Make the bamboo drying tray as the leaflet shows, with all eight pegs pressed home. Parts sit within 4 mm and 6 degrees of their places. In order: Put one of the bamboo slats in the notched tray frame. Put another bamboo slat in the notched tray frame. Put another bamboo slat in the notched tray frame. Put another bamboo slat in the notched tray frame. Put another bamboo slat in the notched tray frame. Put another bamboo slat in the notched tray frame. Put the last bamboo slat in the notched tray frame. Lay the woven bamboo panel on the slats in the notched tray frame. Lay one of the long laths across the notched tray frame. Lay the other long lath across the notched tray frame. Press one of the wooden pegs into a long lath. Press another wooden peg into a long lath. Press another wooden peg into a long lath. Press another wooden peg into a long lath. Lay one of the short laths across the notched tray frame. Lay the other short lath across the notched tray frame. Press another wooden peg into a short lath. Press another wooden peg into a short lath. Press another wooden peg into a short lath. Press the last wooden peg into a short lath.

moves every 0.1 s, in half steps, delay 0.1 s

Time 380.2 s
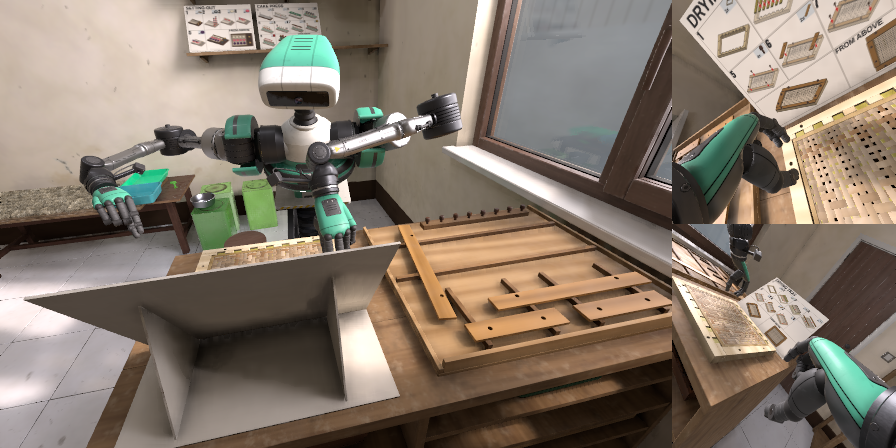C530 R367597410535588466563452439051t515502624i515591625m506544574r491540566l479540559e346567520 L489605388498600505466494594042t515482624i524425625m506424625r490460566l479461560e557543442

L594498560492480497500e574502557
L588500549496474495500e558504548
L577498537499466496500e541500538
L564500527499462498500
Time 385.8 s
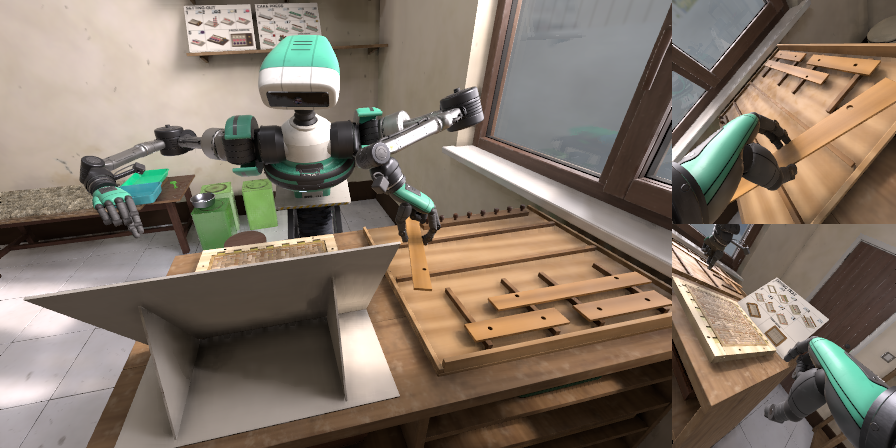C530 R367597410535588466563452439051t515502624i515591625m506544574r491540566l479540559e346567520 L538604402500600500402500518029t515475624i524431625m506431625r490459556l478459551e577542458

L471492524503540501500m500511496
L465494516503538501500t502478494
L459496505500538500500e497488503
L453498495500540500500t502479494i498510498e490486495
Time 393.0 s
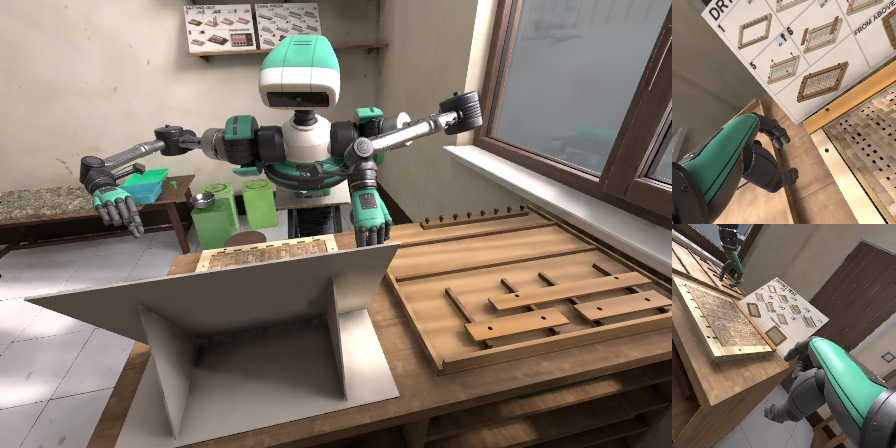C530 R367597410535588467563452439051t515502624i515591625m506544574r491540566l479540559e346568520 L509604389499600501482499598039t515480625i524426625m507426625r490459566l478461559e576544455

L613502499
L612502484
L611502476e534530555
L609502472e525522546
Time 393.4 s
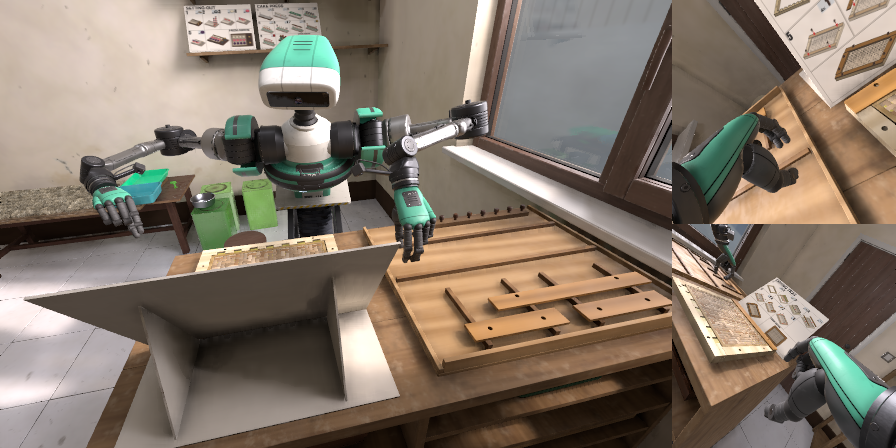C530 R368597410535588466563452439051t515502624i515591625m506544574r491540566l479540559e346568520 L532604388500600500482500598039t515480625i524426625m507426625r490459566l478461559e589552471

L609500472e521520543
L609500472e516520535
L609500470e513518527
L609500470e510518520
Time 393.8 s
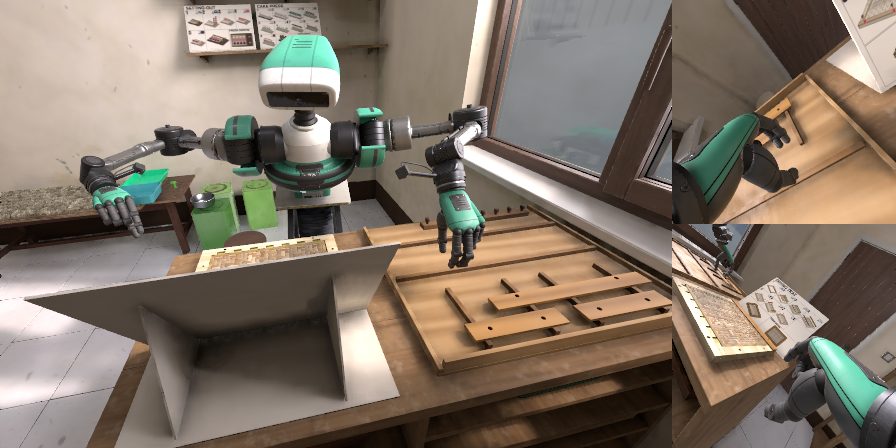C530 R367597410535588466563452439051t515502624i515591625m506544574r491540566l479540559e346568520 L555605382500600501482499598039t515480625i524426625m507426625r490459566l478461559e593556480

L608498473e506512515
L608500475e504506509
L608498473e501502502
L608500475e498502494
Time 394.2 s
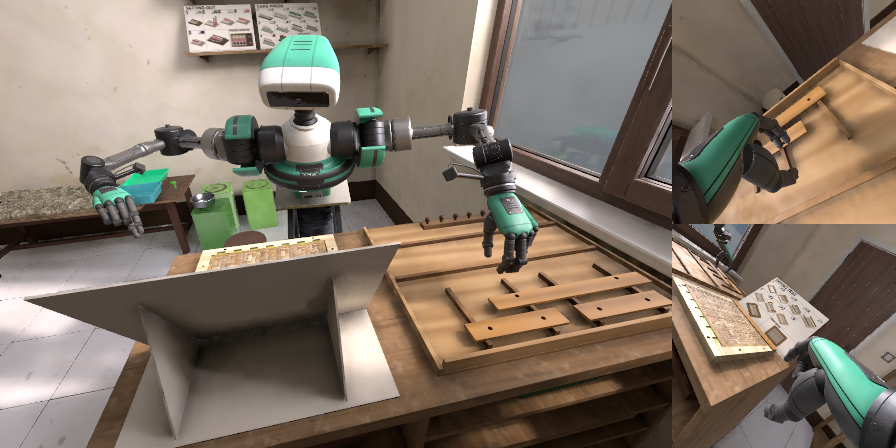C530 R368597410535588466563452439051t515502624i515591625m506544574r491540566l479540559e346567520 L578604376500600501482499598039t515480625i524426625m507426625r490459566l478461559e595559483

L608500475e497500486
L608500473e494498479
L604502474e489496472
L596506477
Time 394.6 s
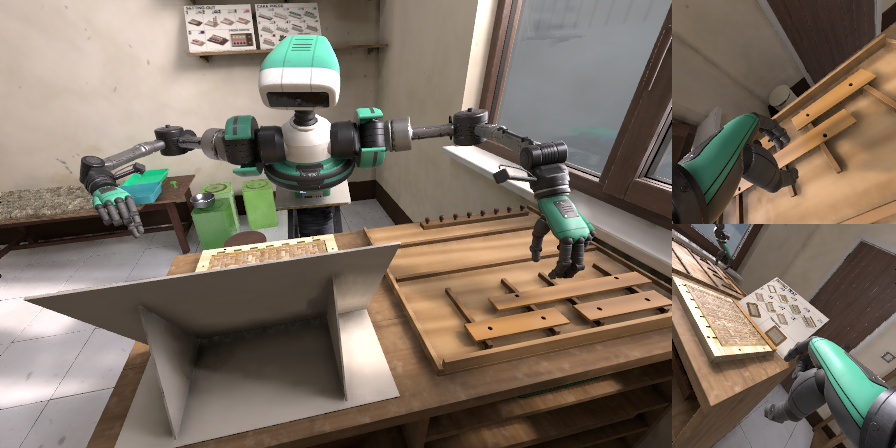C530 R368597410535588467563452439051t515502624i515591625m506544574r491540566l479540559e346568520 L601605371500600501482499598039t515480625i524426625m507426625r490459566l478461559e594559480

L575518484
L551532489
L526536494
L507530497
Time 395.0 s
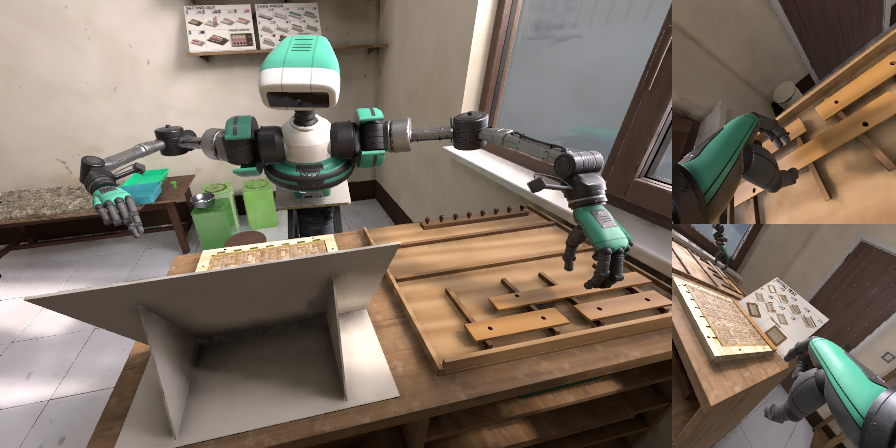C530 R368597410535588466563452439051t515502624i515591625m506544574r491540566l479540559e346568520 L616610368500600501482499598039t515480625i524426625m507426625r490459566l478461559e591560473

L500516500
hold
hold
hold
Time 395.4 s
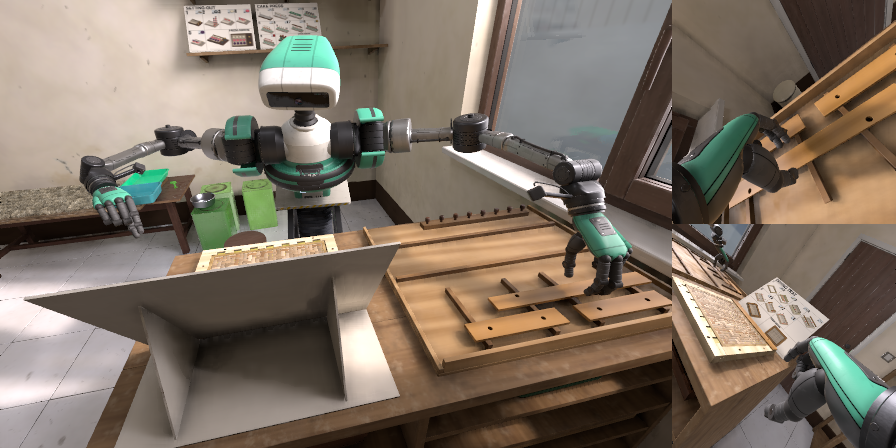C530 R367597410535588466563452439051t515502624i515591625m506544574r491540566l479540559e346568520 L616613367500600500482500598039t515480625i524426625m507426625r490459566l478461559e591561472

hold
L498512505t500502500i500497500m500497500
L498522511
L498522511i500498500m500498500
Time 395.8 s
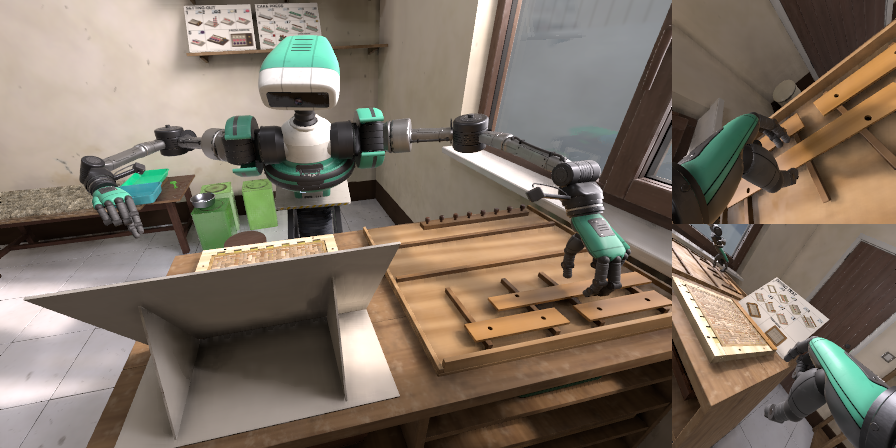C530 R367597410535588467563452439051t515502624i515591625m506544574r491540566l479540559e346568520 L616614368500600500482500598042t515481625i524425625m507425625r490459566l478461559e592561473

L500512506498498501500
L497504508
L497500514500500500500
L498502507
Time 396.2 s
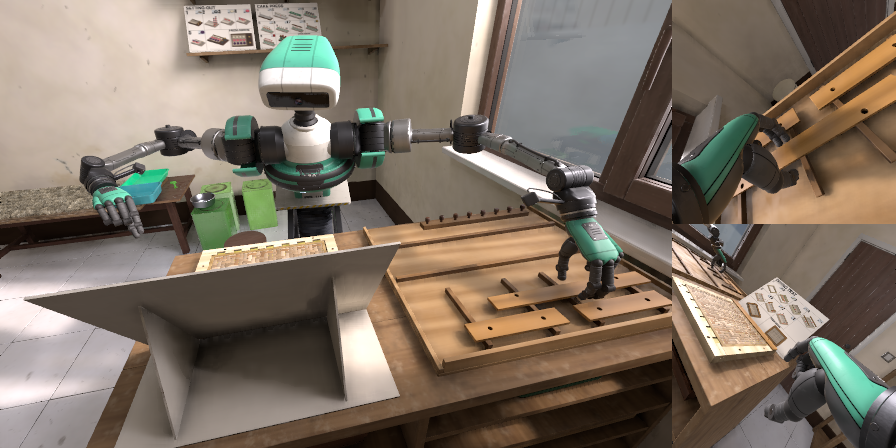C530 R368597410535588467563452439051t515502624i515591625m506544574r491540566l479540559e346568520 L615617370500600499481500598044t515482625i524424625m507423625r490459566l478461559e593562475

L503504497
L502504493
L501502497
L500500500
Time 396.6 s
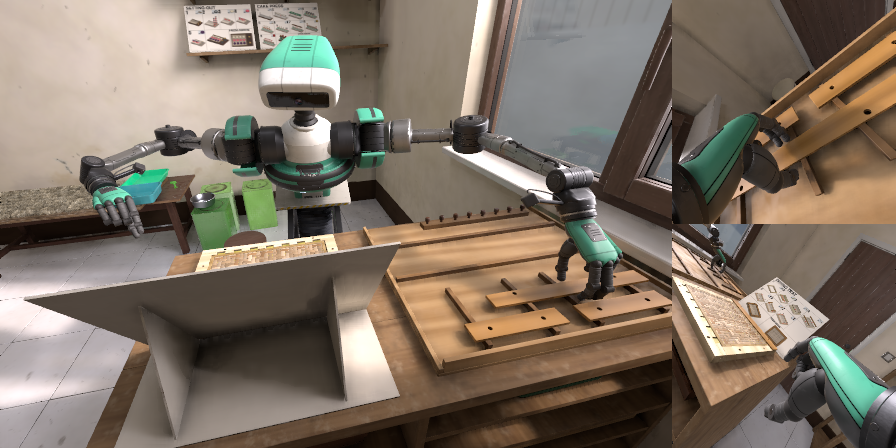C530 R368597410535588467563452439051t515502624i515591625m506544574r491540566l479540559e346568520 L616618370500600500482500598044t515482625i524424625m507423625r490459566l478461559e593563475

hold
hold
hold
Lt500494500i500505500m500505500
